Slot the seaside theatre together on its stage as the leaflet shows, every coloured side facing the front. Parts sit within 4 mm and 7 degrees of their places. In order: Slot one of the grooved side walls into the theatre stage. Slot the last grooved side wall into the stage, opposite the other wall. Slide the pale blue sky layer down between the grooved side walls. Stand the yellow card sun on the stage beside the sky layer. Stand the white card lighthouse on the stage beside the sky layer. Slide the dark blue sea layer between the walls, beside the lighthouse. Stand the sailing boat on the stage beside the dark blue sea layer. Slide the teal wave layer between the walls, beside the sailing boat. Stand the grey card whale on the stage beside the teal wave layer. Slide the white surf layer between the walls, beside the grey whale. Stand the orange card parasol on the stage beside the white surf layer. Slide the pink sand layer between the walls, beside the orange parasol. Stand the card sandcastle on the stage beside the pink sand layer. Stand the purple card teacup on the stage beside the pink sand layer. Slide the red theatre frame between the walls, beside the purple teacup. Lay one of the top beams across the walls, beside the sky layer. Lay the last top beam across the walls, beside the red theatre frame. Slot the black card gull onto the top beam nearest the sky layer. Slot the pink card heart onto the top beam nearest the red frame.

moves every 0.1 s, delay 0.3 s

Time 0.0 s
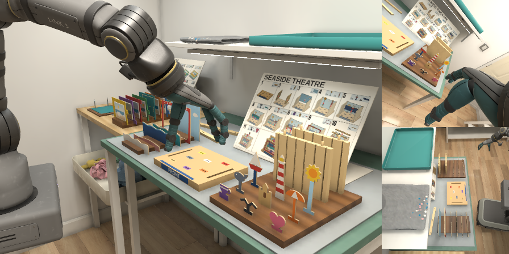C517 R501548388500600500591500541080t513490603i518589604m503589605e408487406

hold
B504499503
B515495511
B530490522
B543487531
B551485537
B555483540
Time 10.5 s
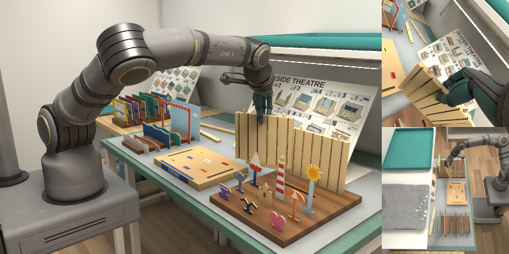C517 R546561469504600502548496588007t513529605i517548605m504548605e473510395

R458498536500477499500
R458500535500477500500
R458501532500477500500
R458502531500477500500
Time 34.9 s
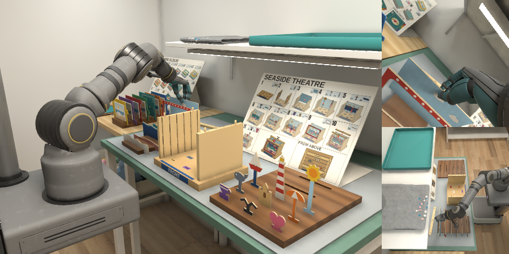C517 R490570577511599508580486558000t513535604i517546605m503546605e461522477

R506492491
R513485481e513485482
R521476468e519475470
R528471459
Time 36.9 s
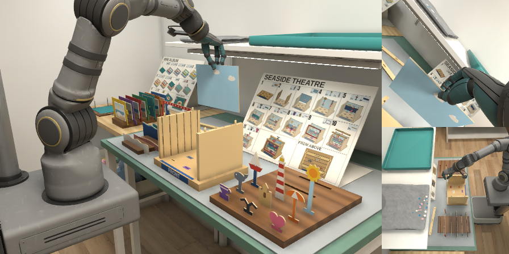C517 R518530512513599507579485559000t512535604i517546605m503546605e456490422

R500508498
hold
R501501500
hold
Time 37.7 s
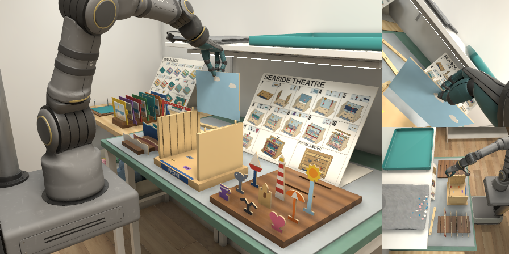C517 R518534505513599506579486559000t512535604i517546605m503546605e453489417

hold
R501500500
hold
hold
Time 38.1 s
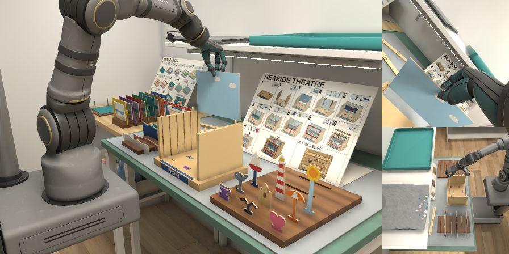C517 R518534505513599506579486559000t512535604i517546605m503546605e453489417

hold
R500501501499499500500
hold
R498501503
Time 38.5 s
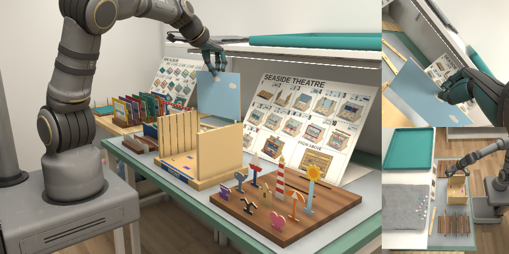C517 R518534505513599506579486559000t512535604i517546605m503546605e453489417

R497501504499500500500
R496501504
hold
R498500500
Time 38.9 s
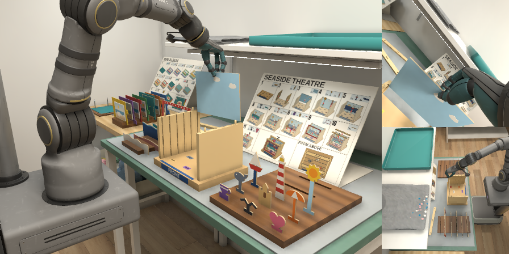C517 R518534506513599505579486560000t512535604i517546605m503546605e453489418

R498500498
R498500498
R498499498
R499499501
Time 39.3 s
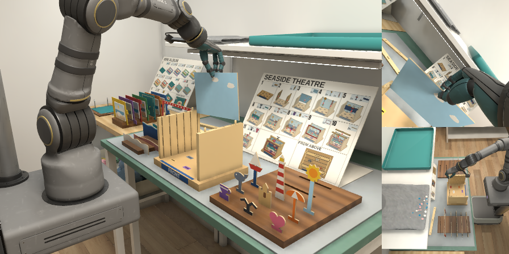C517 R517535506513599504579487560000t512535604i517546605m503546605e452489419

R500500503
R501501504501500500500
R502502503502499501500
R504503499503499502500
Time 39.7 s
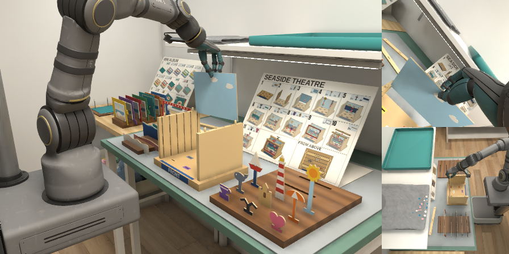C517 R516535506514599504579487560000t512535604i517546605m503546605e452489418

R506505496504499503500
R507505493504499503500
R506503493
R504501495501500501500
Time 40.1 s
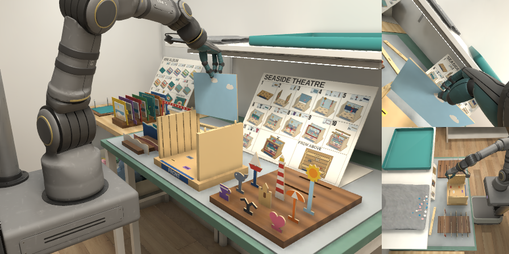C517 R516535507512599507578486561000t512535604i517546605m503546605e453489418

R502500497500501500500
R500499498
R500499498500502500500
R499499498
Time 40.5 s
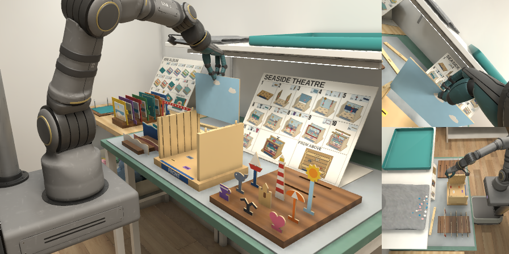C517 R518537505510599510578486561000t512535604i517546605m503546605e454490415

R500501499500502500500
R500503500500500500500
R501504501
hold
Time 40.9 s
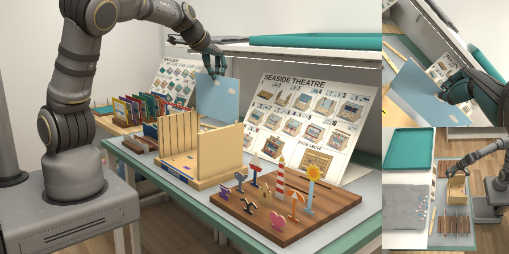C517 R518536504510599509580486559000t512535604i517546605m503546605e453490415

hold
hold
hold
R500508499
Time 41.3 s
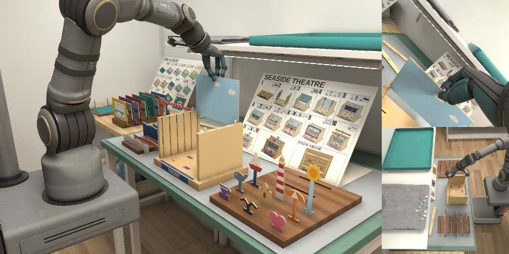C517 R518538505510599509579486559000t512535604i517546605m503546605e453489416

R500518499
R501529499500499500500
R501537500
R501542500
R500545500
R500542500
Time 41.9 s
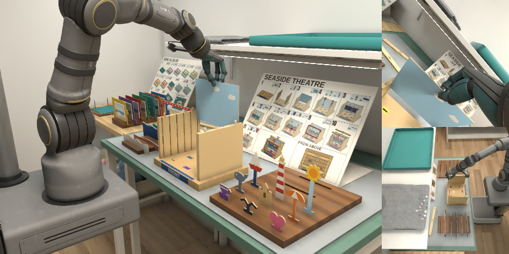C517 R518543504510599509579486559000t512535604i517546605m503546605e453489416

R500538499
R501531499
R500524499
R500516500
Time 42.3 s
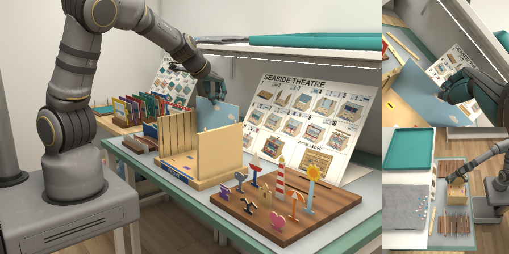C517 R518558505510599509579486560000t512535604i517546605m503546605e453489421

R500510500
R501506500
R501504499
hold
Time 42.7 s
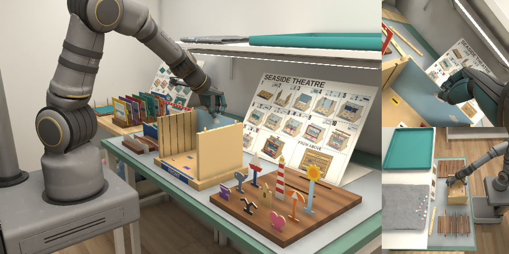C517 R518568505510599509579486560000t512535604i517546605m503546605e453489426

hold
hold
Rt498494501i500504500m500504500
Rt498490501i500506500m500506500
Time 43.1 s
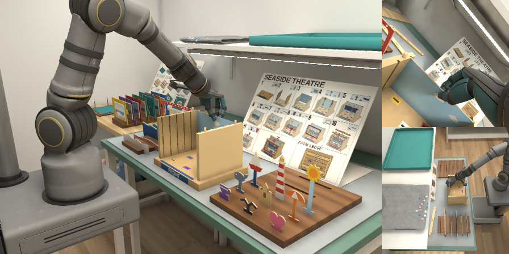C517 R518569504510599509579486560000t512535604i517546605m503546605e454489426

Rt497487501i500508500m500507500
Rt499495500i500503500m500502500
Rt500502500i500499500m500498500
Rt501506500i500496500m501497500
hold
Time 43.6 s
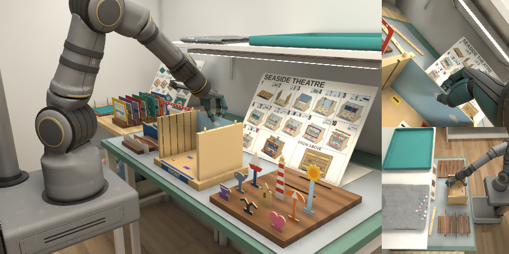C517 R518569504510599509579486560011t510527604i517551605m503551605e454489426

hold
Rm500499500
Rt500501500
hold
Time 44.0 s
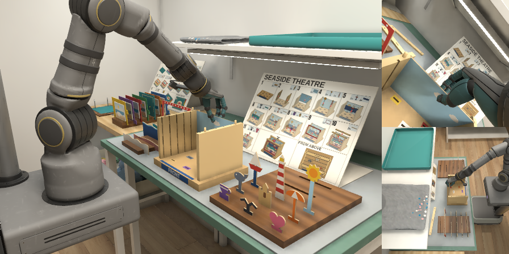C517 R518569504510599509579486560008t511529605i517550605m503550605e454489426

hold
R502490498501500500500t502497500i500502500m500502500e499499493
R505480492t502491500i500508500m500508500
R513477476503501499500t501486500i500513500m500513500
R522481459505501499500t500487500i500512500m500512500
R530487446506501499500t500491500e502508452
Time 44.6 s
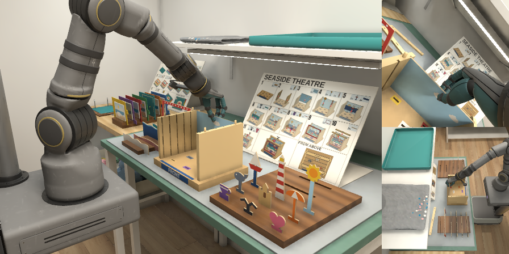C517 R518569504510599510579486560006t511531605i517549605m503549605e454489426

R534490440506501499500e510517441
R536493438504501499500e513524438
R536496438503501499500e513530440
R536501438e512535444
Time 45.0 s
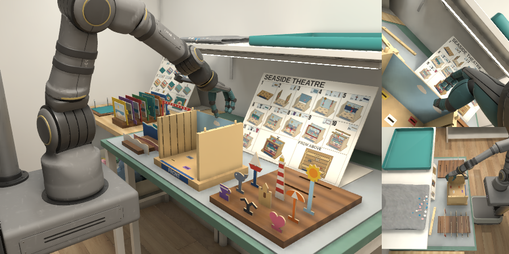C517 R524562493511598514579482558033t512517605i517562605m503562605e452489415

R535505438502500499500e510539449
R535510438502501499500e508543453
R534512439504501499500e506546457
R534514438506501499500e504550460
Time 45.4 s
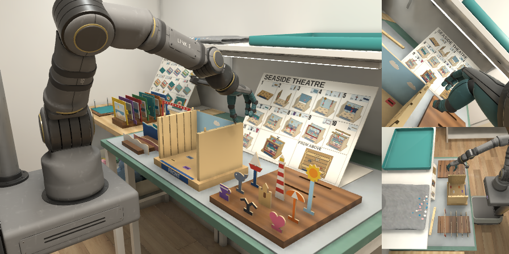C517 R536560471513597519580479557035t513515605i517563605m503563605e456498394

R533515438508501498500e502554464
R532515438509502497500e500558468
R531515439511503497500
R529514442512503497500
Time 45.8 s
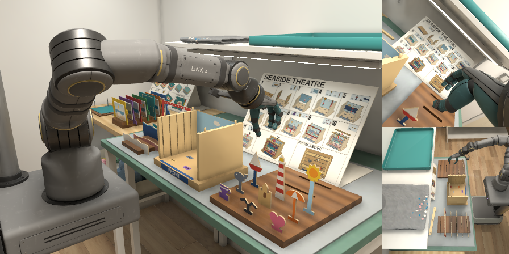C517 R548564450514596523580475555035t513515605i517563605m503563605e458514378

R526514448511502497500
R519517461509502497500
R512521475506501498500
R506522488
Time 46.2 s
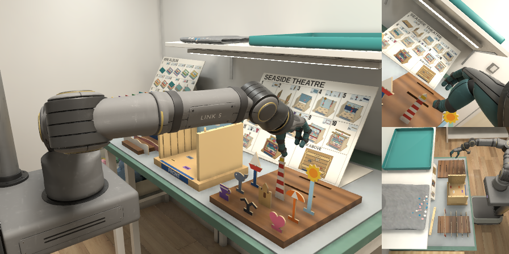C517 R559569428518592535580466549035t513515605i517563605m503563605e458535368

R503519496
R501512500
R501506501
hold
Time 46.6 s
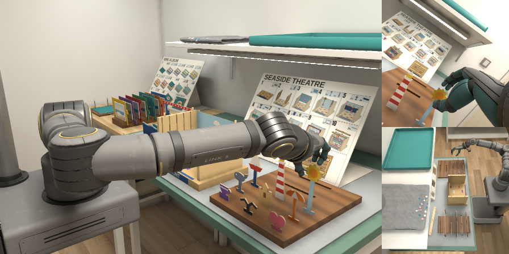C517 R564575418521588543579459545035t513515605i517563605m503563605e459547367

hold
hold
hold
hold
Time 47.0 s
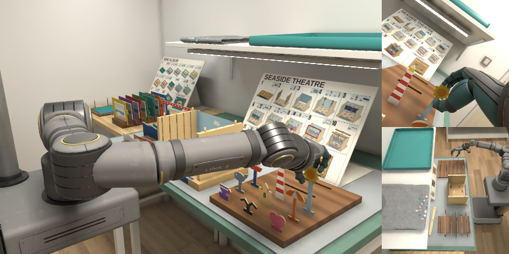C517 R564578417521588543579459545035t513515605i517563605m503563605e459549367

hold
R500499501
hold
hold
R500500501
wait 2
Rt502513500i500490500m500491500
Rt503522497
Rt503523497
Rt502519496
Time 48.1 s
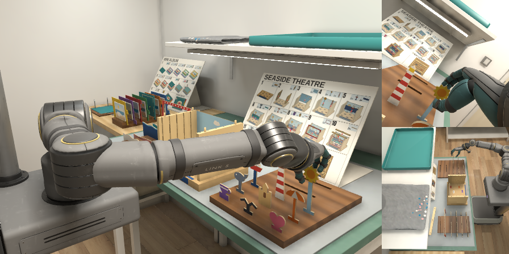C517 R564578418521588543580459545035t513515605i517563605m503563605e459549367

hold
Rt501506498
Rt501506497
Rt500508496i501498500
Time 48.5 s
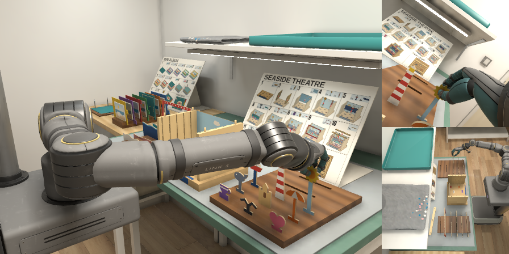C517 R564578418521588543580459545002t516540602i517554605m503555605e459549367

Rt500509495i501497500m500499501
Rt499509495i501495499
Ri500493498m500497500
Rt499506497i499491497m501496499
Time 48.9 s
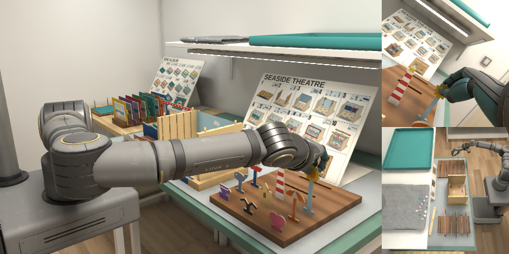C517 R564578418521588543580459545000t516544600i518555606m503555605e459549367

hold
hold
R500499500
R500497500
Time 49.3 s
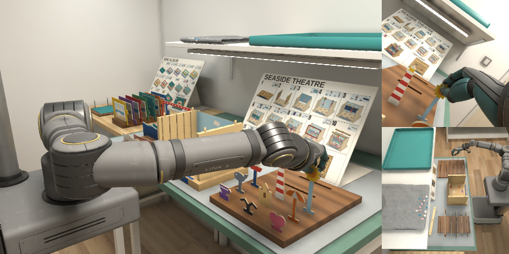C517 R564578418521588543580459545000t515545599i519554606m504555606e459549367

R500494500
R500491501
R500489501
R500488501
R501491501
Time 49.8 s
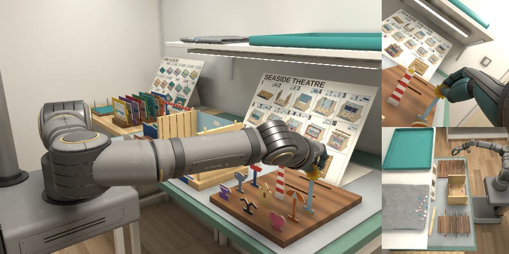C517 R564577417521588543580459545000t515545600i518554606m504555606e459548367

hold
hold
hold
R495492504e495498498
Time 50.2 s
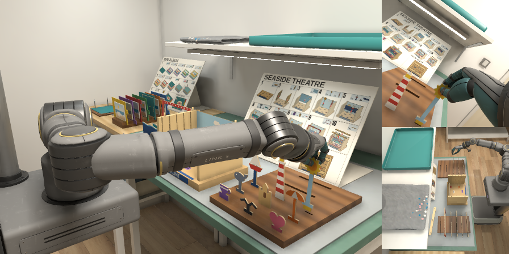C517 R564574418521588542579459545000t515545599i518554606m504555606e459546367

R489484507
R481473513
R474466517
R468462521
R465460523500500500500
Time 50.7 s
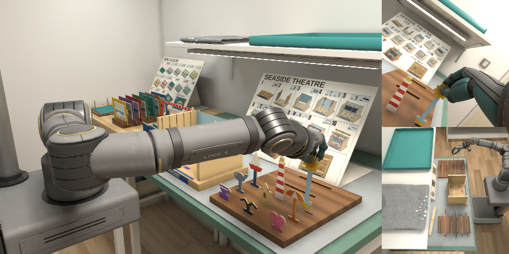C517 R563571418521588542580459545000t515545599i518554606m504555606e458545366

R464460523
R465461521
R469465518e478480501
R473470516e481484502
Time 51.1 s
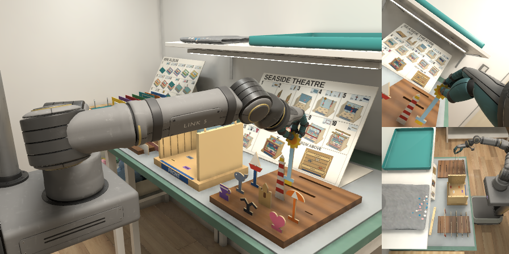C517 R552559425521588542580459545000t515545599i518554606m504555606e450535365

R478476514e485488502
R483482512e488491502
R489489508
hold
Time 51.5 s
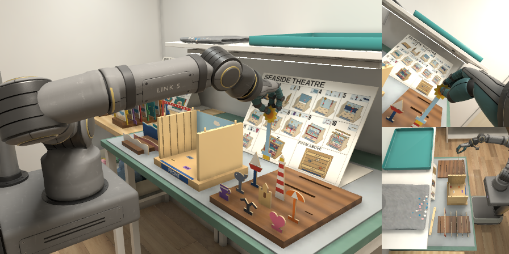C517 R541546432522588542580459545000t515545599i518554606m504555606e441526365

R499499501
hold
hold
hold
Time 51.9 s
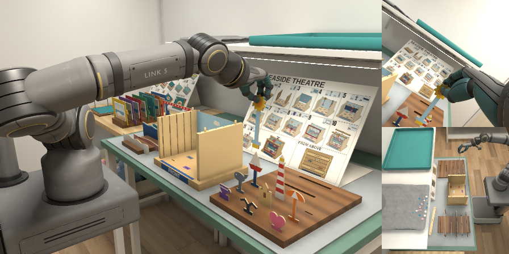C517 R536541435521588542580459545000t515545599i518554606m504555606e438524366

B499501500
B492505500
B479511500
B465518500
B458522500
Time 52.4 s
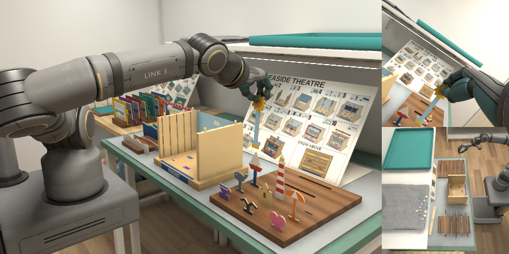C517 R536541435521588542580459545000t515545599i518554606m504555606e438524366

B460522500
R501500501 B469517500
B483509500
hold
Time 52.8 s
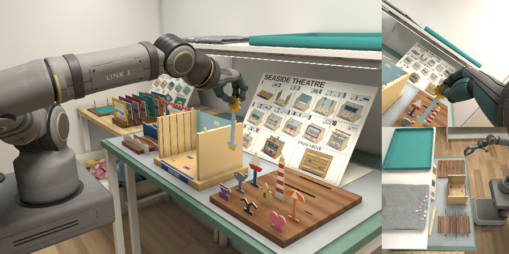C517 R519541432521588542579459545000t515545599i518554606m504555606e424524364

hold
hold
hold
hold
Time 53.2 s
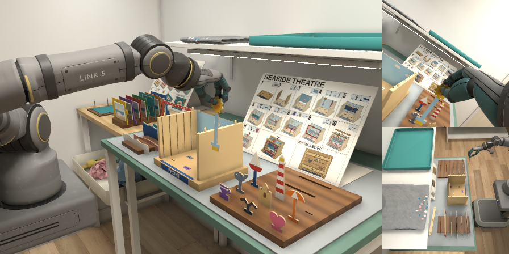C517 R513541432521588542580459545000t515545599i518554606m504555606e414524363

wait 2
R501503501e500503500
R501511501e500511500
R501520501e500520500
R500525500e500526500
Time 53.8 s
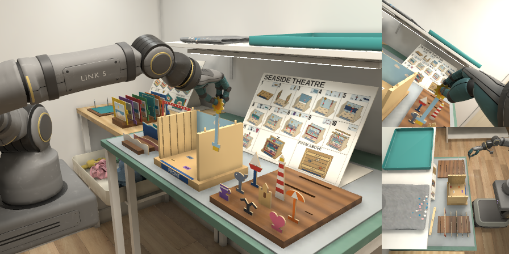C517 R512541431521588542580459545000t515545599i518554606m504555606e414524363

R500525500e500527500
R500520500e500521500
R501512501e500512500
hold
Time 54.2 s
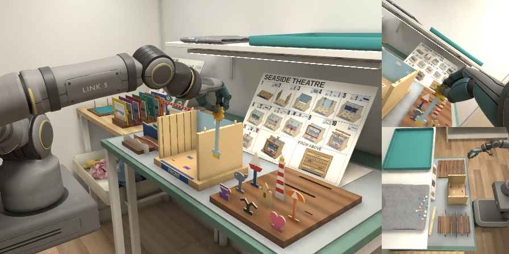C517 R513547432521588542580459545000t515545599i518554606m504555606e414530363

hold
hold
R501492508
R503483516
